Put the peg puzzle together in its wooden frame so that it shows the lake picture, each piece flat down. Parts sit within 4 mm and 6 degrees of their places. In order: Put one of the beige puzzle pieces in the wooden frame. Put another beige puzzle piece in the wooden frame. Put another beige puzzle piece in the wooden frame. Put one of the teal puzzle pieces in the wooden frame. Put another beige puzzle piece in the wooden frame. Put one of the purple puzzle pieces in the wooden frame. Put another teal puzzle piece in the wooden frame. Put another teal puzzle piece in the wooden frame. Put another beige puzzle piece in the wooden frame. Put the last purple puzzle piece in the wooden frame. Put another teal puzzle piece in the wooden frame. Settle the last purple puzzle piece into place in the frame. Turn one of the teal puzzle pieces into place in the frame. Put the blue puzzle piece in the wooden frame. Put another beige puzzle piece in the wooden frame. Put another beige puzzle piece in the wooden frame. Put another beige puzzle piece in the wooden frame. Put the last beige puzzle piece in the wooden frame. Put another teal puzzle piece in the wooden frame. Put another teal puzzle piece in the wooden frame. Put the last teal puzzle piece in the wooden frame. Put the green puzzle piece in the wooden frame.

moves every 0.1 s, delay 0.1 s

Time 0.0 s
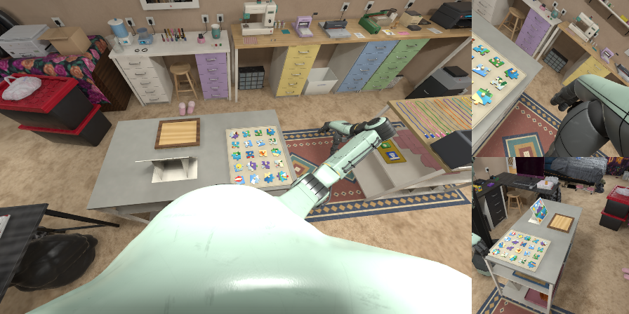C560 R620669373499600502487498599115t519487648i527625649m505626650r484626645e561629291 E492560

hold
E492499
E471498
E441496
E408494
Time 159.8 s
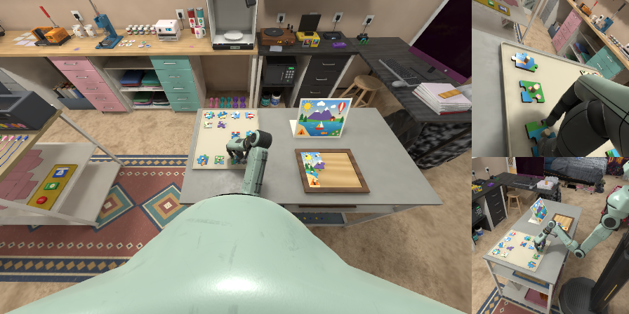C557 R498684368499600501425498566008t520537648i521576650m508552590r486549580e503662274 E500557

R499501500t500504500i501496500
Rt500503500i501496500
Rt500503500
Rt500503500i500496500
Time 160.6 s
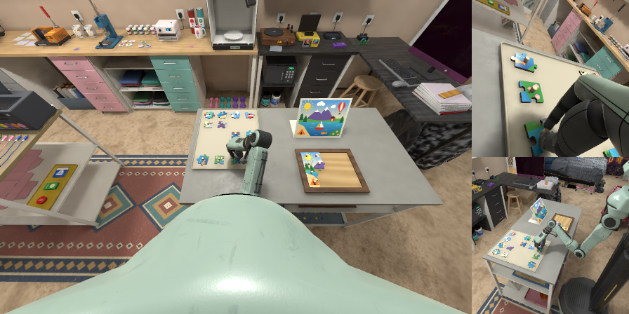C557 R498683368499600501425498566000t520543649i521570651m508552590r486549580e503661274 E500557

R499486500t501512496i502489496m500499496r500500496
R501487500500504500500i502489496m500500496
R504489499499508500500i502488496m500500496r500500497
R511491498499513500500m500500496r500500497
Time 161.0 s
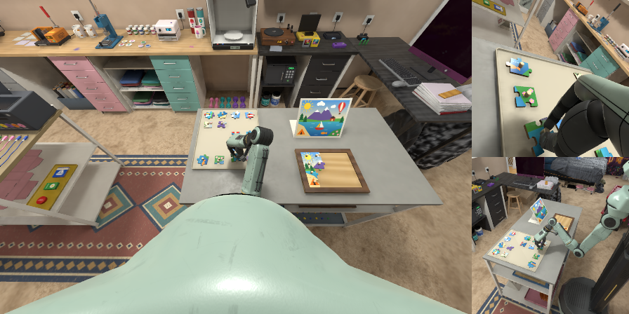C557 R499677367499600501429498570000t519544648i522569650m508552585r486549575e504661276 E500557

R521493496500517500500i502489496m500500496r500500497
R531494493500519500500m500500496r500501497
R538494492500519500500m500500496r500501497
R542495492500518499500
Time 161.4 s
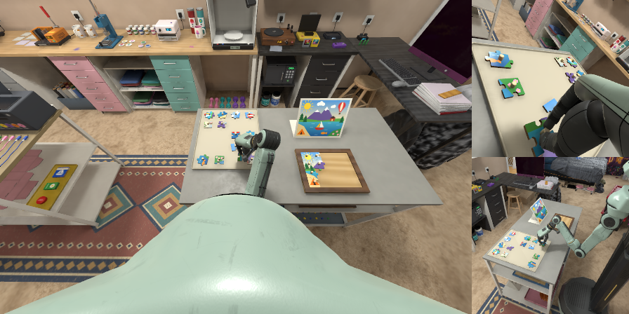C557 R513673364498600502451498587000t519544648i522569650m508552580r486549571e506662272 E500557

R545497491500517499500m500501497r500501497
R546498490500516499500
R547498489500516499500
R547499490499516499500m500501499r500501498
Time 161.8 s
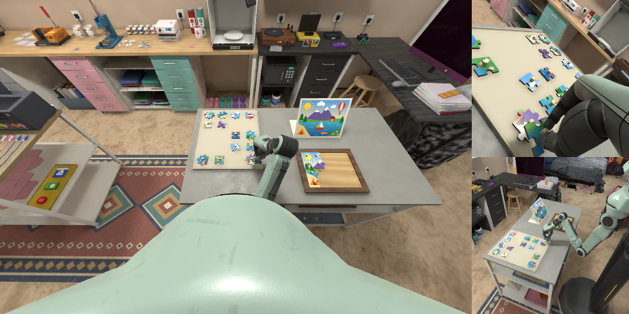C557 R534671360499600502474498597000t519544648i522569650m508553577r486550568e509662269 E500557

R547499490499517499500
R547500491500518499500
R546500491500518499500
R546500491500518499500
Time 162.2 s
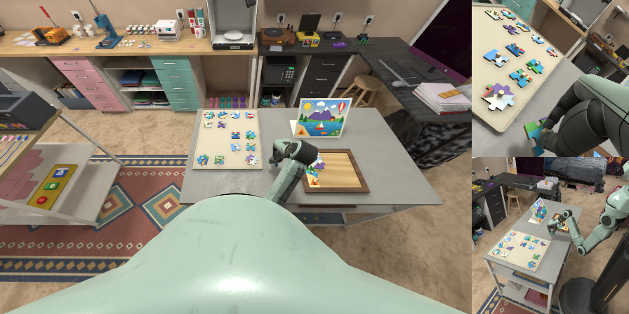C557 R556671355499600502501498600000t519544648i522569650m508554576r486551567e514662268 E500557

R547501491500518499500t502512497
R547501491500517499500
R547501491499516499500
R547502491499516499500
